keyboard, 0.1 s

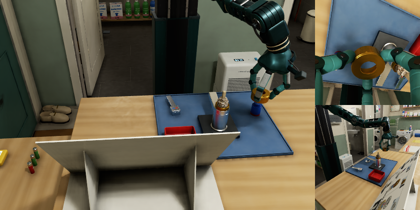R 324 498 754, -16 99 1, -98 -16 8, 46, tips 0 -31 151, 28 16 151, -27 16 151. Base. Camera 1546, 0 58 81, 100 0 0

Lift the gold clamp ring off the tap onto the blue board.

> f9 x14
